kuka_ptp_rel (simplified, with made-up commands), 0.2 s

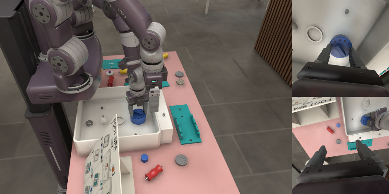R joints 24 -6 30 114 0 41 -24, 324 -306 1113, 1 0 -100, 0 100 0, 94. L joints -51 45 37 85 -1 14 -25, 294 -101 851, 0 0 -100, 97 22 0, 57. Torso joints 805. Base. Camera 230 -895 1637, 10 75 -66, 99 -13 0

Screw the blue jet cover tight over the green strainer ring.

L: PTP_REL {A1 0.07, A2 -0.09, A3 0.25, A4 -0.20, A5 0.61, A6 -0.01, A7 18.70}
